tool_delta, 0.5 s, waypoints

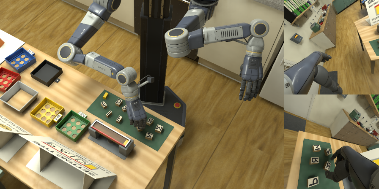R 4 1357 836, 0 100 0, 39 0 -92, 24, tips 15 20 124, 15 74 125, 6 43 74, -10 40 66, -21 39 60. L 410 1108 856, 0 100 0, 13 0 99, 96, tips 15 12 123, 21 -106 124, 4 -106 125, -13 -107 122, -28 -104 102. Base. Camera 1408, 1 81 59, 100 -1 0

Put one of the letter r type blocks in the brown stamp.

R500501502500500500501t500500500i501500500m500500500r500500499l501500500 L496501501500500500500 B500500500
